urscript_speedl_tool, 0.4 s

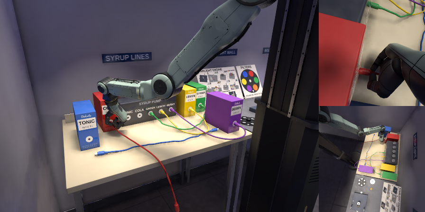R -265 470 998, -50 86 12, 86 47 21, 0, tips 19 44 129, 25 64 131, 8 54 75, -14 52 67. Base. Camera 1364, 0 33 94, 100 1 0

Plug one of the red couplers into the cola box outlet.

speedl(in_tool([0.000, 0.000, 0.000, 0.00, 0.00, 0.00]), a=5)
rq_move(255)
set_thumb([0.000, 0.000, 0.000])
set_index([0.000, 0.000, 0.000])
set_middle([0.000, 0.000, 0.000])
set_ring([0.000, 0.000, 0.000])
set_base([0.000, 0.000, 0.000])
